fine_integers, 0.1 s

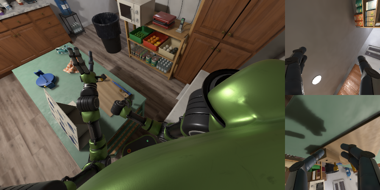R 484 -45 56, 55 6 -84, 8 99 12, 42, tips 0 -30 145, 12 29 146, -12 29 147. L 556 49 535, 61 -23 76, 72 -26 -65, 126, tips 0 75 145, 12 -74 147, -12 -74 147. Base. Camera 92 -29 818, 45 -22 -87, -43 -90 0
48402,-4510,5572,1464,25623,1206,4178,0,-3015,14549,1152,2867,14638,-1151,2879,14700,55590,4903,53492,-4653,6742,-18285,12610,0,7516,14544,1151,-7405,14655,-1151,-7405,14655,0,0,0

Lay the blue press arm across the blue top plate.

51746,-2100,5442,5838,24187,3581,4198,0,-2978,14544,1151,2877,14632,-1151,2890,14695,55594,4896,53489,-4642,6735,-18288,12610,0,7519,14542,1151,-7410,14652,-1151,-7410,14652,-15,13,1
